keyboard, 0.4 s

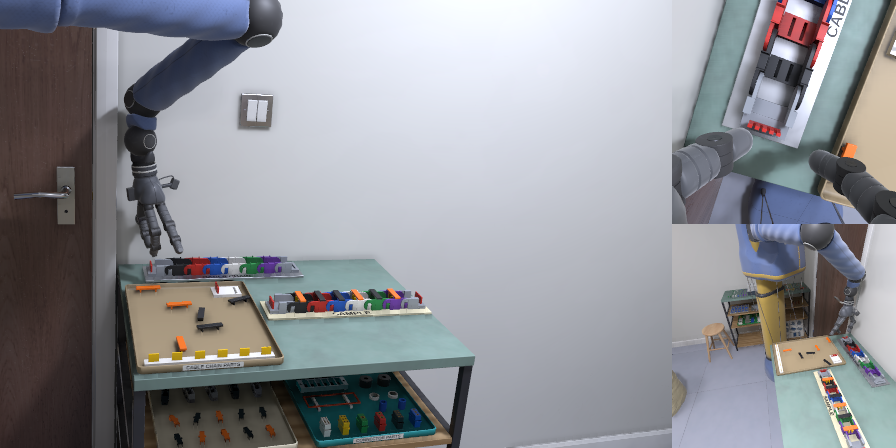R -399 624 1762, 15 99 1, 56 -8 -82, 95, tips 0 -38 177, 15 127 155, -15 33 178. Base. Camera 717, 3 29 96, 100 -10 0

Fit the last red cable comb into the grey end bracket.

> d1 r3 s4 x1
